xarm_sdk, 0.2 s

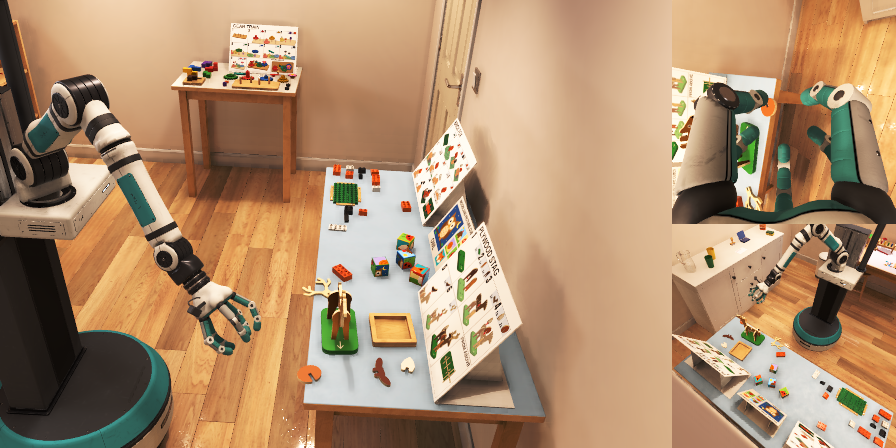R 666 -392 126, 66 -35 -67, -35 64 -68, 69, tips 0 -43 146, 42 -14 146, 23 32 146, -26 36 147, -40 -13 146. Base. Camera 869 -1363 1048, 0 85 -52, 100 3 5
arm.set_servo_cartesian([666.0, -391.5, 125.5, -134.3, 17.4, -134.3])
arm.set_gripper_position(371)
arm.move_thumb(0.0, -42.8, 146.3)
arm.move_index(42.1, -13.8, 146.2)
arm.move_middle(23.4, 32.5, 146.2)
arm.move_ring(-26.3, 36.1, 146.7)
arm.move_little(-40.4, -13.2, 146.3)
base.move(0.0, 0.0, 0.0)

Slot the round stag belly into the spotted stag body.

arm.set_servo_cartesian([690.6, -405.6, 110.9, -127.0, 16.4, -126.3])
arm.move_thumb(0.0, -42.3, 145.8)
arm.move_index(42.2, -13.8, 146.1)
arm.move_middle(22.8, 31.8, 146.1)
arm.move_ring(-26.1, 36.2, 146.9)
arm.move_little(-40.7, -13.3, 146.4)
